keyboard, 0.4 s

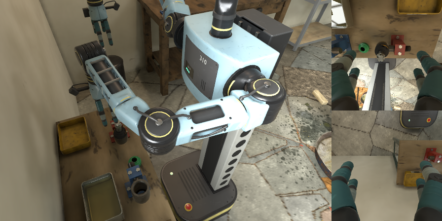R -271 444 867, 0 100 0, 41 0 -91, 112, tips 19 -66 131, 19 66 131, -19 66 131, -19 -66 131. L -212 548 529, 0 100 0, -40 0 92, 105, tips 19 60 132, 19 -61 132, -19 -61 132, -19 61 132. Base. Camera 778, 0 72 69, 100 0 0

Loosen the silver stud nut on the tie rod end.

L> d2 f3 s3 e11 x34 thumb 0 -12 0 index 0 11 0 middle 0 11 0 ring 0 -11 0
